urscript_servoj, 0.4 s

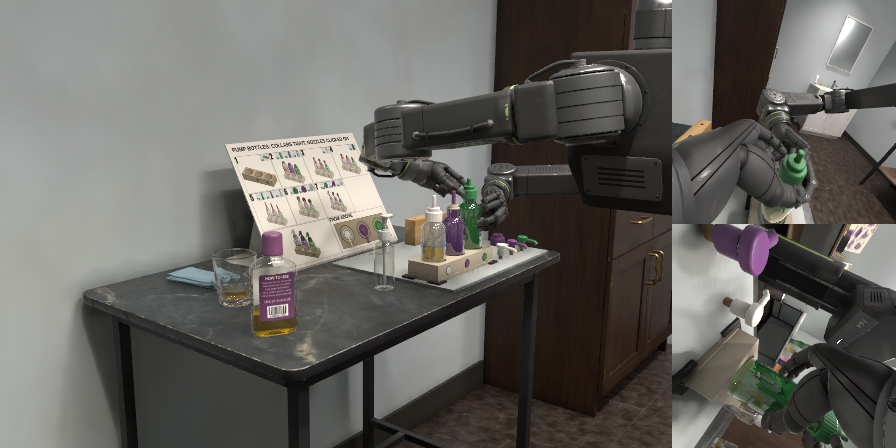R joints 33 50 -45 92 133 -80 -169, 437 -134 97, 32 89 -31, -94 34 0, 44, tips 12 8 105, 20 65 106, 5 65 106, -9 36 47, -18 35 43. L joints 81 5 -97 54 154 -72 -25, 454 -122 167, -83 -19 -53, -23 97 0, 28, tips 13 -12 105, 13 -67 106, 5 -36 63, -8 -34 56, -17 -33 50. Torso joints 652. Base. Camera -310 1153 397, 65 -73 -20, -75 -66 -1
servoj([0.5775, 0.8811, -0.7788, 1.6011, 2.3281, -1.3955, -2.9509]) # right
rq_move(115) # right
set_thumb([0.012, 0.008, 0.105]) # right
set_index([0.020, 0.065, 0.106]) # right
set_middle([0.005, 0.065, 0.106]) # right
set_ring([-0.009, 0.036, 0.047]) # right
set_little([-0.018, 0.035, 0.043]) # right
servoj([1.4176, 0.0870, -1.6920, 0.9427, 2.6926, -1.2575, -0.4392]) # left
rq_move(168) # left
set_thumb([0.013, -0.012, 0.105]) # left
set_index([0.013, -0.067, 0.106]) # left
set_middle([0.005, -0.036, 0.063]) # left
set_ring([-0.008, -0.034, 0.056]) # left
set_little([-0.017, -0.033, 0.050]) # left
set_torso([0.652])
set_base([0.000, 0.000, 0.0000])

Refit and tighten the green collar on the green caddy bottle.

servoj([0.5762, 0.8797, -0.7795, 1.5981, 2.3268, -1.3958, -2.9545]) # right
rq_move(169) # right
set_thumb([0.018, 0.060, 0.083]) # right
set_index([0.017, 0.038, 0.098]) # right
set_middle([0.004, 0.040, 0.096]) # right
set_ring([-0.009, 0.035, 0.049]) # right
set_little([-0.018, 0.034, 0.044]) # right
servoj([1.3758, 0.1083, -1.6350, 0.9881, 2.6178, -1.2406, -0.4076]) # left
rq_move(167) # left
set_thumb([0.013, -0.011, 0.105]) # left
set_torso([0.653])
set_base([0.000, 0.000, 0.0004])
